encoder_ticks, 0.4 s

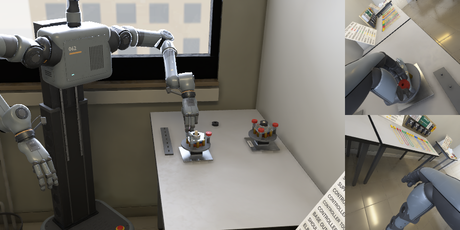R joints -11 117 -37 124 6 -14 103, 443 -405 158, 0 0 -100, 100 0 0, 96, tips 17 -13 122, 29 106 123, 6 107 125, -18 107 121. L joints -8 82 -24 127 56 -34 13, 457 302 116, 0 0 -100, -84 53 0, 19, tips 16 -28 123, 25 -64 125, 6 -64 124, -13 -40 58. Torso joints 739. Base. Camera 1541 -894 883, -64 65 -40, 71 71 1
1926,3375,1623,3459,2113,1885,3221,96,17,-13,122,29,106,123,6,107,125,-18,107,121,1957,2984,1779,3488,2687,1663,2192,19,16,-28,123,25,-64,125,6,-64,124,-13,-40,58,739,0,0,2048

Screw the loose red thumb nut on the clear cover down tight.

1924,3376,1626,3461,2117,1883,3218,96,17,-13,122,29,106,124,6,107,125,-18,107,121,2140,2988,1726,3357,3221,1512,1475,4,17,-39,120,24,-56,122,6,-59,122,-13,-42,57,739,0,0,2048
